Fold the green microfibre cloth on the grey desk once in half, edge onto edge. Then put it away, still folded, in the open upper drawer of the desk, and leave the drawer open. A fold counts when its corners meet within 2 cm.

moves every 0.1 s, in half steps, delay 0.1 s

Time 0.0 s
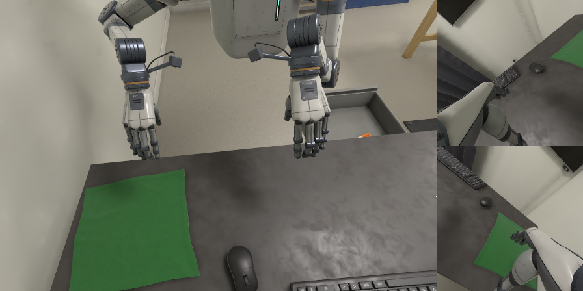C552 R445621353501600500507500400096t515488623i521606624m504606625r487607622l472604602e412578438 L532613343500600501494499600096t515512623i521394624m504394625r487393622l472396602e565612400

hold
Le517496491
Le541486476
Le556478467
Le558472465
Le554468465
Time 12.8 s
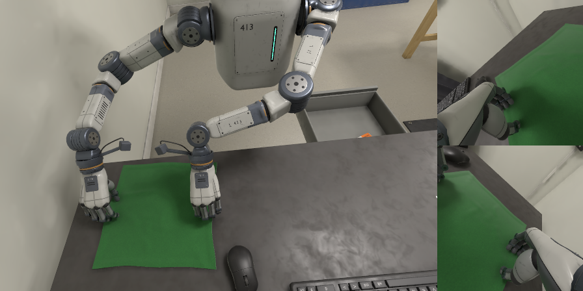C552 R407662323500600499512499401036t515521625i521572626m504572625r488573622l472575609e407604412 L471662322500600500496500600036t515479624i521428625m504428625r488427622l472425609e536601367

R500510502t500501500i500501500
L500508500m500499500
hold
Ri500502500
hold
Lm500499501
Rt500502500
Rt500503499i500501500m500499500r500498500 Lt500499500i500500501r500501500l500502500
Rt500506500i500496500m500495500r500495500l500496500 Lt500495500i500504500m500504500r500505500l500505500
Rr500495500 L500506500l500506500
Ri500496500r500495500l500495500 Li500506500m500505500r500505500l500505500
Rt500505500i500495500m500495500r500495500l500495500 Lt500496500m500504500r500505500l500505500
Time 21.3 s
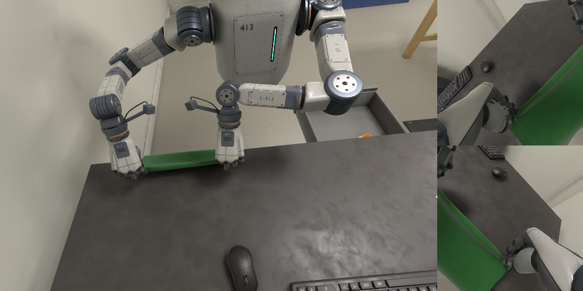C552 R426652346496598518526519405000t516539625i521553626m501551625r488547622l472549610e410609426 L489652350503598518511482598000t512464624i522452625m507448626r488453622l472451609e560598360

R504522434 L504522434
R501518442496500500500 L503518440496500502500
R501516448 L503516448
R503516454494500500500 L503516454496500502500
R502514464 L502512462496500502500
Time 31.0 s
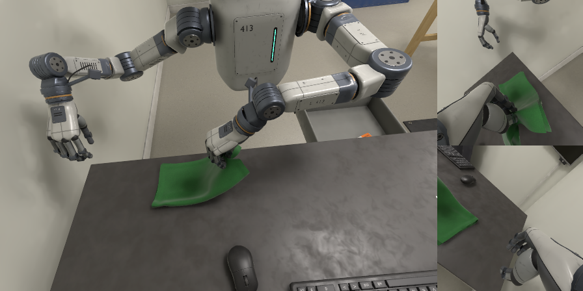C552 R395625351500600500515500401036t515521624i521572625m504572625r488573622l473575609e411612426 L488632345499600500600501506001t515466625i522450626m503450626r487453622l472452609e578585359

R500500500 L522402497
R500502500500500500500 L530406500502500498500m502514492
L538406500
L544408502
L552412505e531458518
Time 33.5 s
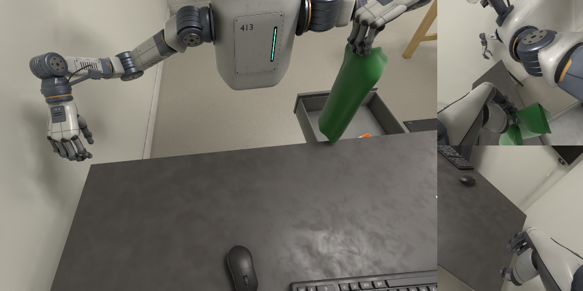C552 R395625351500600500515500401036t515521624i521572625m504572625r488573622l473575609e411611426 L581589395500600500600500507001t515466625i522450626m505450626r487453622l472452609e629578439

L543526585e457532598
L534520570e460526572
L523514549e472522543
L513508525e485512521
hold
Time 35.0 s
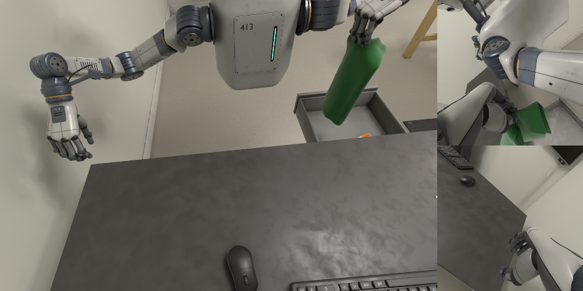C552 R395625351500600500515500401036t515521624i521572625m504572625r488573622l473575609e411611426 L590595413500600501600500507001t515466625i522450626m505450626r487453622l472452609e619586463

hold
hold
hold
hold
hold
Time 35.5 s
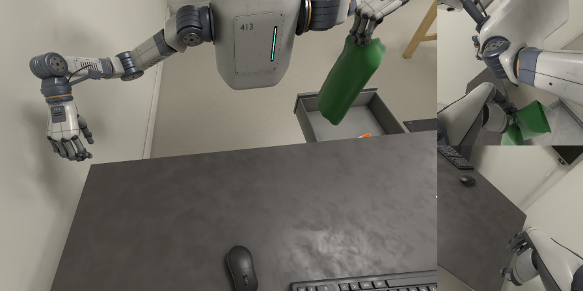C552 R395625351500600500515500401036t515521624i521572625m504572625r488573622l473575609e411611426 L590595413500600501600499506001t515466625i522450626m505450626r487453622l472452609e619586463

hold
hold
hold
hold
hold
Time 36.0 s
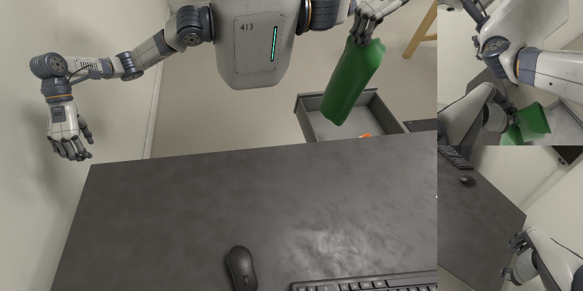C552 R395625351500600500515500401036t515521624i521572625m504572625r488573622l473575609e411611426 L590595413500600501600500506001t515466625i522450626m505450626r487453622l472452609e619586463

hold
hold
hold
hold
hold
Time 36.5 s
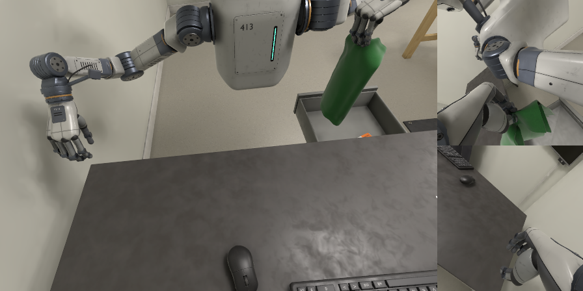C552 R395625351500600500515500401036t515521624i521572625m504572625r488573622l473575609e411611426 L590595413500600501600500507001t515466625i522450626m505450626r487453622l472452609e619586463

hold
hold
L500504500
L498520502e489502515
L496540504e476498531
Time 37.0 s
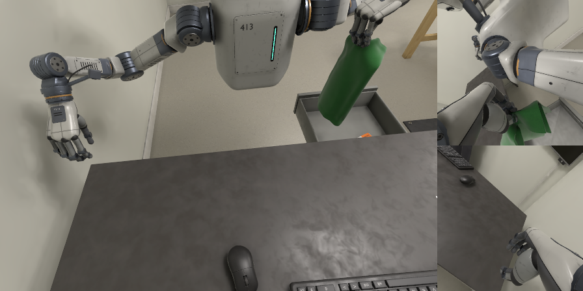C552 R395625351500600500515500401036t515521624i521572625m504572625r488573622l473575609e411611426 L590596413500600501600499507001t515466625i522450626m505450626r487453622l472452609e618587463

L494558506e468506540
L492572506e466518536
L492576504e468526530
L492576504e468522528
L498576504e468500530
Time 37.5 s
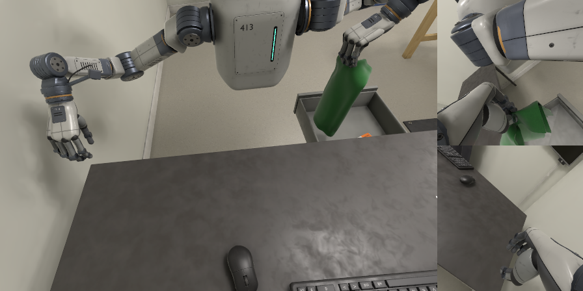C552 R395625351500600500515500401036t515521624i521572625m504572625r488573622l473575609e411612426 L589614415501600501600499507001t515466625i522450626m505450626r487453622l472452609e610590472

L508576506e473474527
L524574505498502496500e483472517
L538572504498500494500
L550568503498500492500
L556564503501500490500e510484493
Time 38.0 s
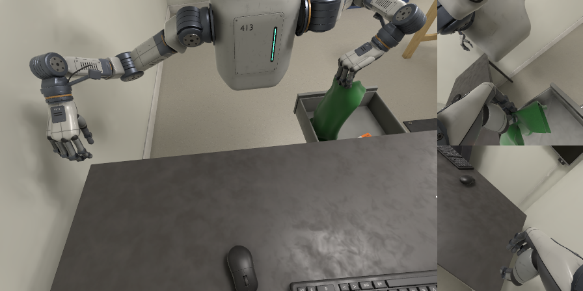C552 R395625351500600500515500401036t515521624i521572625m504572625r488573622l473575609e411612426 L595635416503600501600497506001t515466625i522450626m505450626r487453622l472452609e605587478

L558562503501500490500e515480491
L558562503501500490500
L556564503499500490500
L556564503499500488500
L556564503501500488500
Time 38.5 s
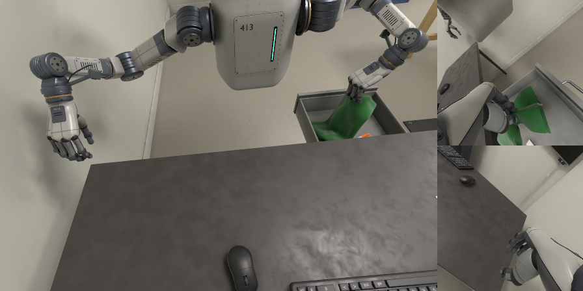C552 R395625351500600500515500401036t515521624i521572625m504572625r488573622l473575609e411612426 L611653417512599501599488506001t515466625i522450626m505450626r487453622l472452609e609585474

L556564501501500490500
L556564501501500490500t507453473e517520479
L554564503501500490500
L552562503501500490500
L550558503500500492500
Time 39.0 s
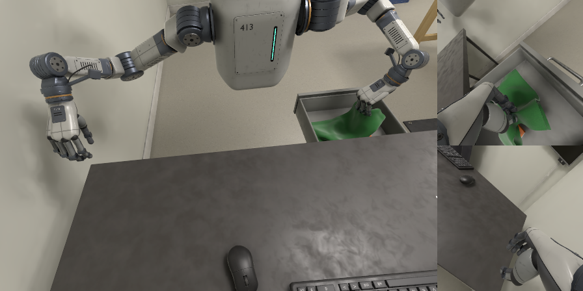C552 R395625351500600500515500401036t515521624i521572625m504572625r488573622l473575609e411612426 L627671418521598502598479506001t515466625i522450626m505450626r487453622l472452609e614590468

L544554502498500494500
L542552502
L538548500
L534546500e510532470
L522542501500500502500e491554485
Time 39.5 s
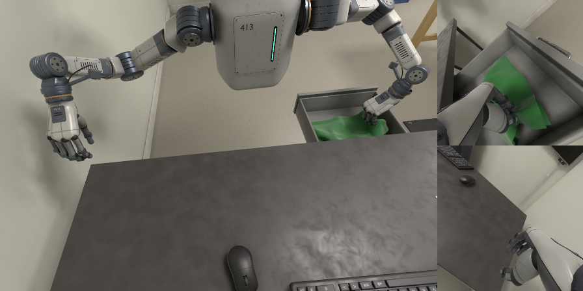C552 R395625351500600500515500401036t515521624i521572625m504572625r488573622l473575609e411612426 L639686419525597502597475506001t515466625i522450626m505450626r487453622l472452609e619595459

L508534500500500504500e472576496
L498526500500500504500e470566498
L494518500500500504500e482540495
L496510500e492518496
hold
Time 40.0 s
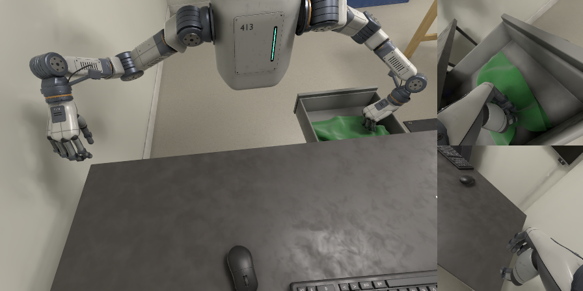C552 R395625351500600500515500401036t515521624i521572625m504572625r488573622l473575609e411612426 L640693419521598502598479506001t515466625i522450626m505450626r487453622l472452609e615610456

hold
hold
L500496500t506458477i497523488m500510494r500498500l500497500
L502494500t503479491i499505497m499496498r500492500l498487502
L502496500t501506499i500483500m499480501r498473502l499476501
L502496500t500516500i500477500m499477501r499472501l500478500
